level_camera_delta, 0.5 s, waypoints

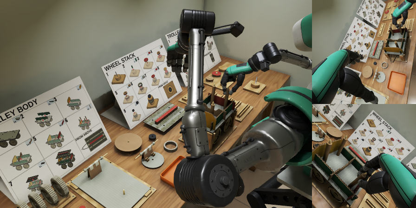R 302 624 1038, -18 98 -4, -94 -16 31, 2, tips 15 37 124, 25 59 127, 6 51 123, -10 43 56, -21 40 52. L 91 399 732, 0 100 0, 13 0 -99, 96, tips 15 12 123, 21 -106 124, 4 -106 125, -13 -107 122, -28 -104 102. Base. Camera 812, 0 55 83, 100 -1 0

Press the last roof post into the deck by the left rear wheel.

R500511500500500500498t501504498i499496498m500499500r500500500l501500500 L500500500 B500500500
